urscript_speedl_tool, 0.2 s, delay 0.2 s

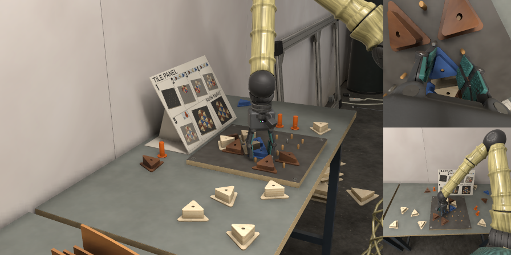R 213 585 1314, 1 100 0, -100 1 -2, 53. Base. Camera 625, -1 35 94, 100 3 0

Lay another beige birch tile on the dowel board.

speedl(in_tool([-0.006, 0.004, 0.002, 0.00, 0.00, 0.00]), a=5)
rq_move(134)
set_base([0.000, 0.000, 0.00])
